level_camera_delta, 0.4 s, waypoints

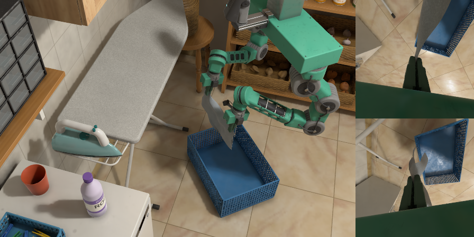R 153 1570 1524, -16 98 -7, 91 18 37, 2. L 254 1571 1276, -16 98 -7, 91 18 37, 2. Base. Camera 2218, 0 76 65, 100 0 0

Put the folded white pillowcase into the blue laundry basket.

R508644500499499503498 L510644501499499502498 B500500500
